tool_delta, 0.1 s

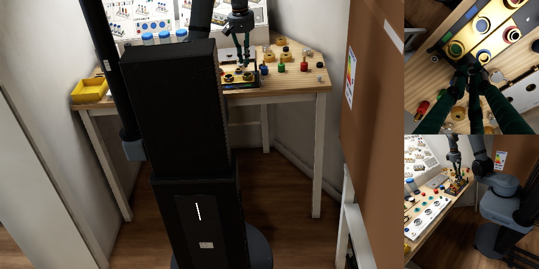R 69 727 1436, 0 100 0, -100 0 7, 16. Base. Camera 1632, -9 60 79, 99 15 0

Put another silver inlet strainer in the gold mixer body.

R491526501499500500495
